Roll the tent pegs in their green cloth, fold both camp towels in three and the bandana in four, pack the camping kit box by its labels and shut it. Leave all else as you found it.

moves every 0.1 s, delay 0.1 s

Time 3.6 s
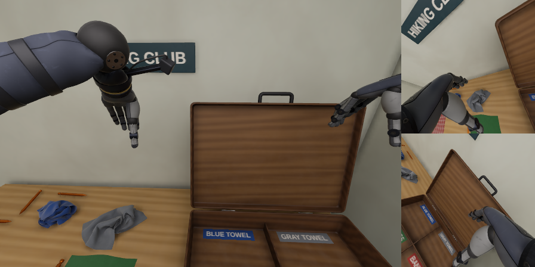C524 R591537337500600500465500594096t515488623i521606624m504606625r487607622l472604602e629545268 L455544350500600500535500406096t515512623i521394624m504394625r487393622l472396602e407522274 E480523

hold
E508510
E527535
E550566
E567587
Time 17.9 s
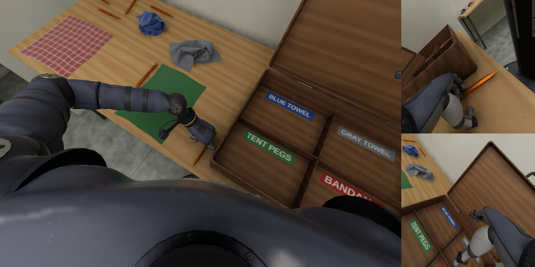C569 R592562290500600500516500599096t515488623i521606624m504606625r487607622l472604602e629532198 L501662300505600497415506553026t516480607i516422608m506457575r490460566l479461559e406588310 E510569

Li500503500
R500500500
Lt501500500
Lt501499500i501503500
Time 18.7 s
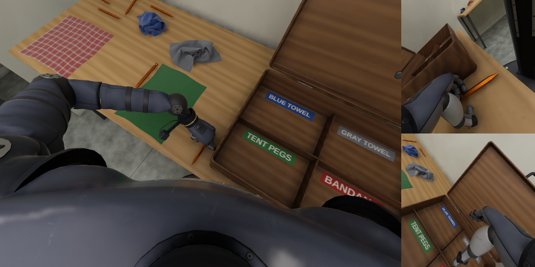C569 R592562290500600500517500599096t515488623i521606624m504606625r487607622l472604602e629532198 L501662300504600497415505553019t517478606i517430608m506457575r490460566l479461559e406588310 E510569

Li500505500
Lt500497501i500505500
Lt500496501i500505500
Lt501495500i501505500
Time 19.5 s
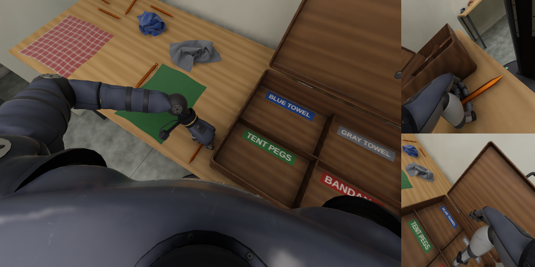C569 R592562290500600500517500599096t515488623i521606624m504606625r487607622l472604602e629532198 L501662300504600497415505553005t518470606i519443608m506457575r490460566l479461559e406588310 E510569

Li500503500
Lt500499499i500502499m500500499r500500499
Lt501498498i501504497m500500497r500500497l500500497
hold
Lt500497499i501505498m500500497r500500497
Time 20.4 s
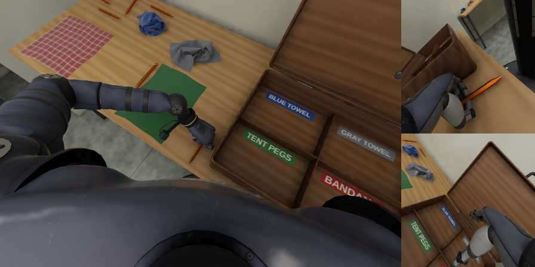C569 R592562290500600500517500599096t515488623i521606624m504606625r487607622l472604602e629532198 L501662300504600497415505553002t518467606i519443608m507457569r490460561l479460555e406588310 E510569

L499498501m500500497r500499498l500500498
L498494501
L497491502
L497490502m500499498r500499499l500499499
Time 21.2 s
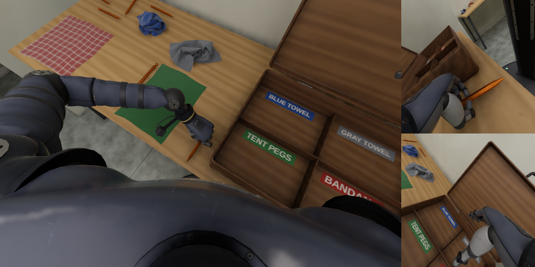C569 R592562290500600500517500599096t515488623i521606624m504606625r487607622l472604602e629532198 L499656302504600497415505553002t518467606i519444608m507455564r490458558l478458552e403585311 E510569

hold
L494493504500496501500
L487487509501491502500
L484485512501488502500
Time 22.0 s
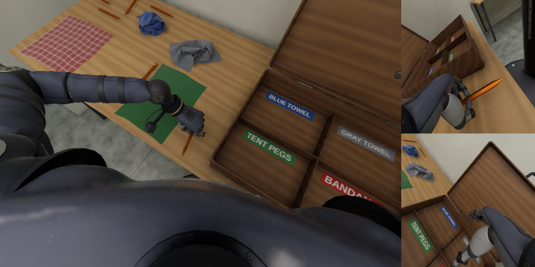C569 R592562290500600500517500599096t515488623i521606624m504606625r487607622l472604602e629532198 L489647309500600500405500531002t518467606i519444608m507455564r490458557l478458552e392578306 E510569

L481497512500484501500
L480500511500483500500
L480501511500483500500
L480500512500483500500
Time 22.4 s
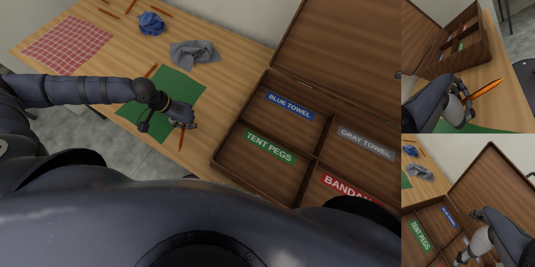C569 R592562290500600500516500599096t515488623i521606624m504606625r487607622l472604602e629532198 L481646314500600499400500506002t518467606i519444608m507455564r490458557l478458552e384574299 E510569

L480500512500483500500
L480500511500483500500
L481500512501483500500
L480500512501483500500
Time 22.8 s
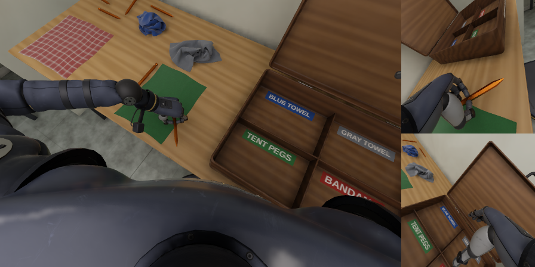C569 R592562290500600500517500599096t515488623i521606624m504606625r487607622l472604602e629532198 L472646319500600500402500480002t518467606i519444608m507455564r490458557l478458552e377571292 E510569

L480500512500483500500
L480500511500483500500
L480500512500483500500
L480500512500483500500
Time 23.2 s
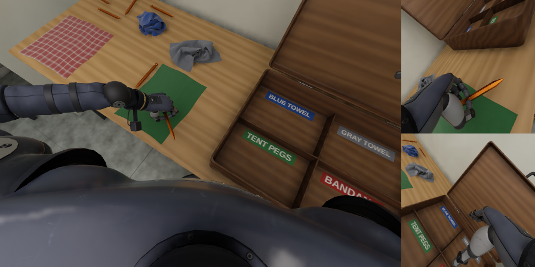C569 R592562290500600500517500599096t515488623i521606624m504606625r487607622l472604602e629532198 L463646324501600500411500455002t518467606i519444608m507455564r490458557l478458552e373569285 E510569

L480500512500483500500
L480500511500483501500
L481501511500484501500
L482505511500486500500
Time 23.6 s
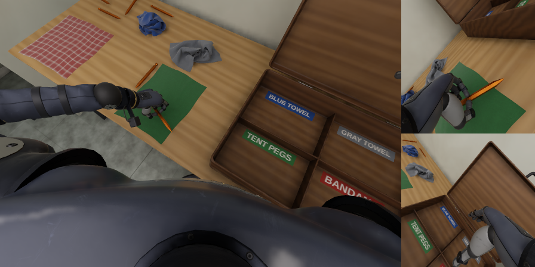C569 R592562290500600500517500599096t515488623i521606624m504606625r487607622l472604602e629532198 L454646329500600499425500434002t518467606i519444608m507455564r490458557l478458552e370566281 E510569

L481509511500487500500
L481511511501488500500
L482511511501489500500
L483511511500489500500
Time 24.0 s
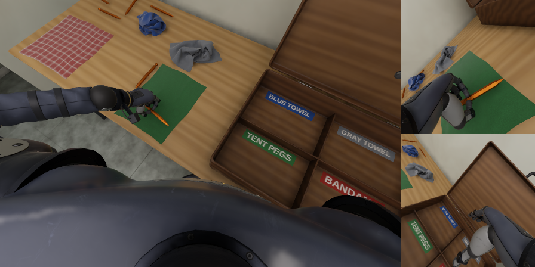C569 R592562290500600500516500599096t515488623i521606624m504606625r487607622l472604602e629532198 L446651334501600500438500421002t518467606i519444608m507455564r490458557l478458552e369566278 E510569

L484512510500490501500
L490513506500494501500e502503503
L497513502500498500500
L500513501
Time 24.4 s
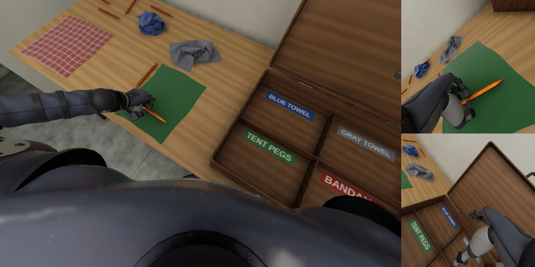C569 R592562290500600500517500599096t515488623i521606624m504606625r487607622l472604602e629532198 L442656337500600500446500416002t518467606i519444608m507455564r490458557l478458552e370568279 E510569

L500513500
L500508499
L500503499
hold
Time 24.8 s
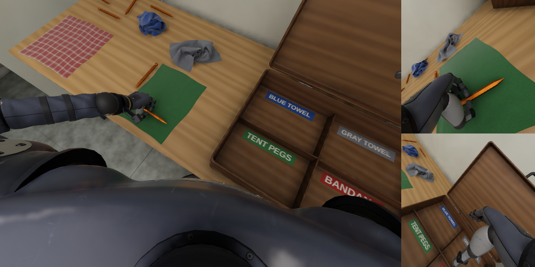C569 R592562290500600500517500599096t515488623i521606624m504606625r487607622l472604602e629532198 L442660337500600500446500416002t518467606i519444608m507455564r490458557l478458552e370570279 E510569

hold
L500501500500498500500
L500502500500497500500
L500502500
hold
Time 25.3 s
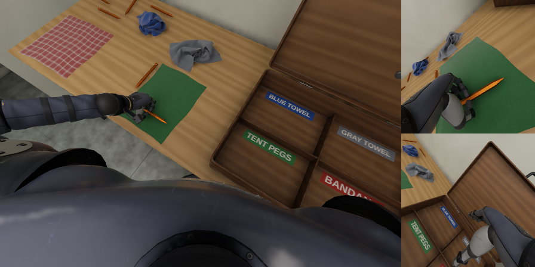C569 R592562290500600500517500599096t515488623i521606624m504606625r487607622l472604602e629532198 L442661337500600500449500414002t518467606i519444608m507455564r490458557l478458552e371571279 E510569

hold
Li501504498
Lt500499500i500501500
Lt500501500i500499500
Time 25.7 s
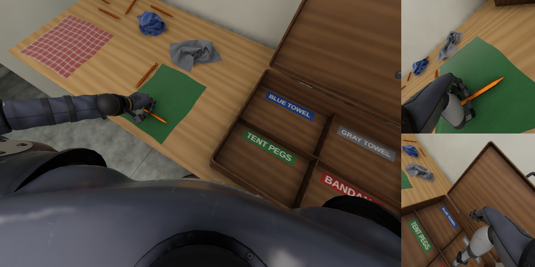C569 R592562290500600500517500599096t515488623i521606624m504606625r487607622l472604602e629532198 L442661337500600500449500414002t518467606i519444608m507455564r490458557l478458552e371571279 E510569

Lt500503500i500498500
Lt500504501i500497499
Lt500505500i499493500m500500501r500500501l500500501
Lt500504500i499491500m500501505r500501504
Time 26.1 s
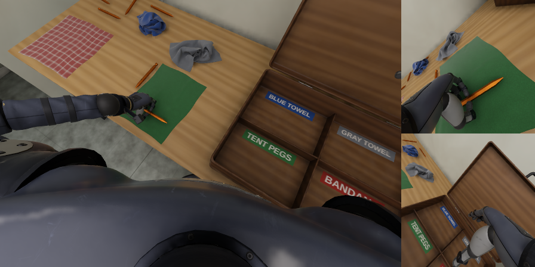C569 R592562290500600500517500599096t515488623i521606624m504606625r487607622l472604602e629532198 L442661337500600500449500414008t518471607i519440608m507455564r490458558l478458552e371571279 E510569

Lt500502500m500501507l501503503
Lm500500506l500501503
Lm500500505r500500502l500501502
Lr500500502l500500502
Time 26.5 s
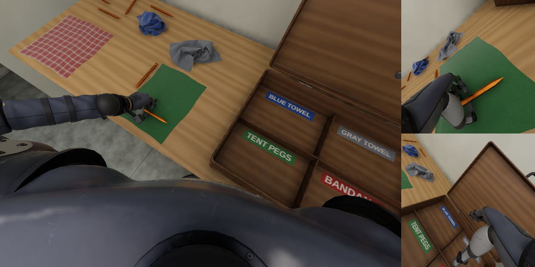C569 R592562290500600500517500599096t515488623i521606624m504606625r487607622l472604602e629532198 L442661337500600500449500414013t518473607i518433608m507456572r490459562l478460555e371571279 E510569

Lr500500502
Lr500500502l501500502
Lr500500502
Lr500500502l500500502
L500498500
L500491500r500501501
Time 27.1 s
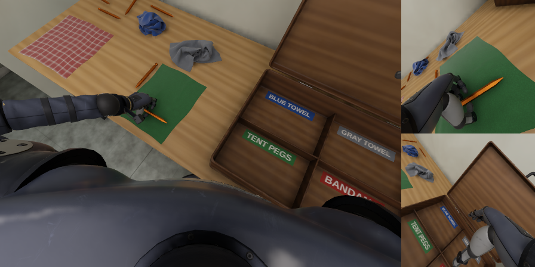C569 R592562290500600500517500599096t515488623i521606624m504606625r487607622l472604602e629532198 L442660337500600500449500414013t518473607i518433608m507457574r490459565l478460559e370571279 E510569

L500483500
L500479499l501501501
L500479500500498500500
L499486508500492500500
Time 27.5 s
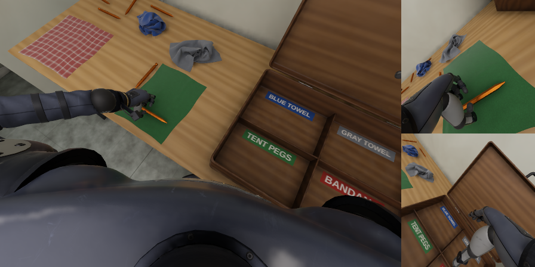C569 R592562290500600500517500599096t515488623i521606624m504606625r487607622l472604602e629532198 L442652337500600500450500414013t518473607i518433608m507457574r490460566l479461560e369566278 E510569

L498494516500486500500
L496498520500483500500
L496498520500482500500
L496498520500482500500
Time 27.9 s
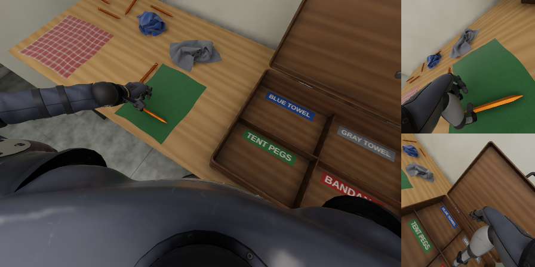C569 R592562290500600500517500599096t515488623i521606624m504606625r487607622l472604602e629532198 L440650344501600500472500404013t518473607i518433608m507457574r490460566l479461560e371570280 E510569

L497498520500482500500
L497498520500482500500
L496497520500482501500
L496497520500482501500
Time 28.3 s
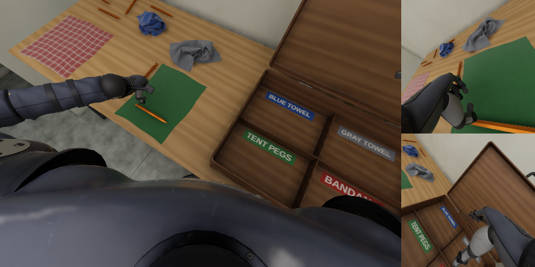C569 R592562290500600500517500599096t515488623i521606624m504606625r487607622l472604602e629532198 L438649353500600500499500400013t518473607i518433608m507457574r490460566l479461560e375575285 E510569

L497497520500482500500e512510514
L497498520500482500500e513509515
L496498520500483501500
L497498520500483501500
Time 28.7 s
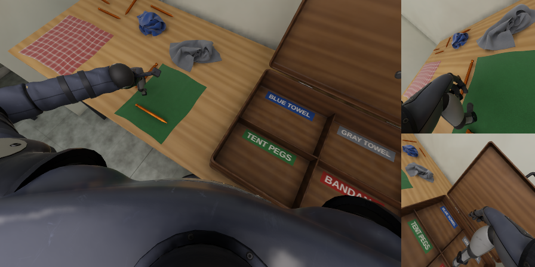C569 R592562290500600500517500599096t515488623i521606624m504606625r487607622l472604602e629532198 L437648362500600500526499403013t518473607i518433608m507457574r490460566l479461560e380580291 E510569

L497498520501482500500
L496498520501482500500
L496498520500482500500
L497497521500482500500
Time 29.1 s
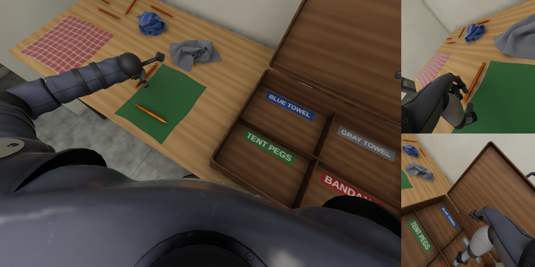C569 R592562290500600500517500599096t515488623i521606624m504606625r487607622l472604602e629532198 L435647371501600500551500414013t518473607i518433608m507457574r490460566l479461560e387585297 E510569

L497497520500482501500
L496498520500482501500
L496499520500483500500
L498506518500484500500e521504516
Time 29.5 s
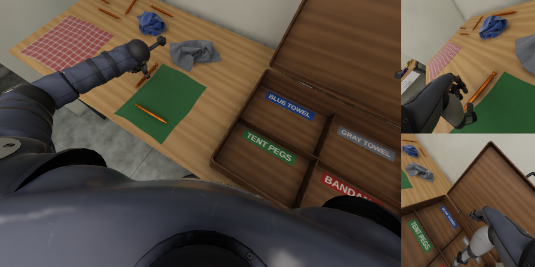C569 R592562290500600500517500599096t515488623i521606624m504606625r487607622l472604602e629532198 L433647380501600500572499431013t518473607i518433608m507457574r490460566l479461560e396588303 E510569

L499513518500486501500
L499516518500487501500
L499515516501487500500
L499509510501492500500
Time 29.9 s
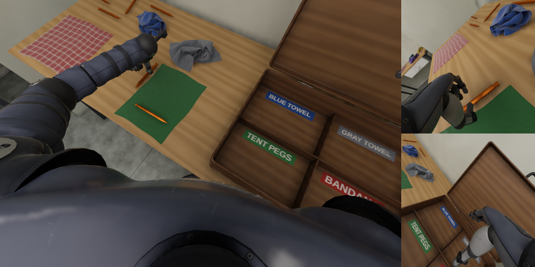C569 R592562290500600500516500599096t515488623i521606624m504606625r487607622l472604602e629532198 L433653388500600500585500448013t518473607i518433608m507457574r490460566l479461560e407590310 E510569

hold
hold
L500500499
hold
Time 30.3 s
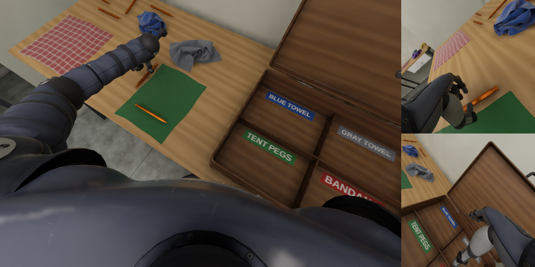C569 R592562290500600500516500599096t515488623i521606624m504606625r487607622l472604602e629532198 L433653389500600500586500450013t518473607i518433608m507457574r490460566l479461560e409591310 E510569

hold
L499506499
L498512498
L498515497
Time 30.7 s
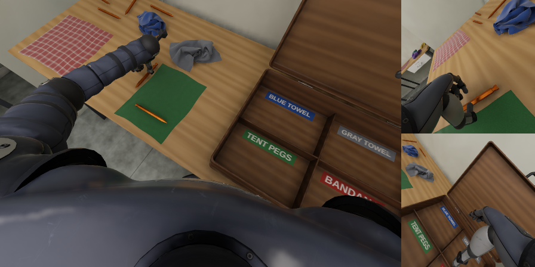C569 R592562290500600500517500599096t515488623i521606624m504606625r487607622l472604602e629532198 L432656388500600500586500449013t518473607i518433608m507457574r490460566l479461560e409592310 E510569

L499513498
L499510499
L499507499
L500505499
